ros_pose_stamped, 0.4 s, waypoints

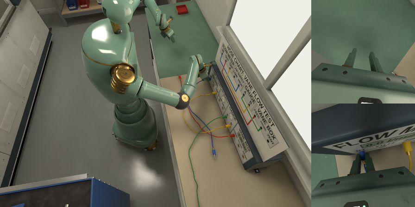R 595 -70 877, 50 0 -86, 0 -100 0, 14. L 413 282 969, 38 18 -91, 42 -91 0, 38. Base. Camera 200 -803 1813, 1 54 -84, 99 -14 -8
right_pose: {position: {x: 0.5949, y: -0.0697, z: 0.8774}, orientation: {x: -0.966, y: 0.001, z: -0.260, w: 0.001}}
right_gripper: {position: 0.0143}
left_pose: {position: {x: 0.4133, y: 0.2823, z: 0.9692}, orientation: {x: -0.953, y: -0.211, z: -0.212, w: 0.046}}
left_gripper: {position: 0.0383}
base: {forward: 0.0000, left: 0.0000, turn_left: 0.000}

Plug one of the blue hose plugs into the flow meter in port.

right_pose: {position: {x: 0.5933, y: -0.0705, z: 0.8768}, orientation: {x: -0.966, y: 0.001, z: -0.260, w: 0.001}}
right_gripper: {position: 0.0383}
left_pose: {position: {x: 0.4130, y: 0.2822, z: 0.9693}, orientation: {x: -0.953, y: -0.211, z: -0.212, w: 0.046}}
base: {forward: 0.0001, left: 0.0000, turn_left: 0.000}
